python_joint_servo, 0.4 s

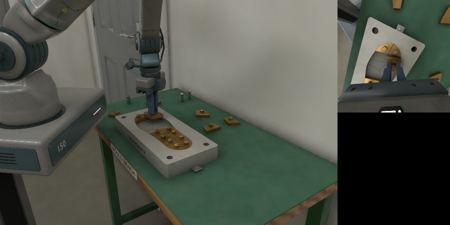R joints -6 48 51 131 -71 38 -49, 302 282 854, 0 0 -100, 32 95 0, 12. Torso joints 562. Base. Camera 531 -580 1231, -18 90 -40, 98 18 -4
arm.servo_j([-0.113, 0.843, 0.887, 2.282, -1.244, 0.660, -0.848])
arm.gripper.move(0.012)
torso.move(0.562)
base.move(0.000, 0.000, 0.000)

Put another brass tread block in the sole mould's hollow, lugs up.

arm.servo_j([-0.116, 0.845, 0.883, 2.281, -1.249, 0.659, -0.843])
arm.gripper.move(0.000)
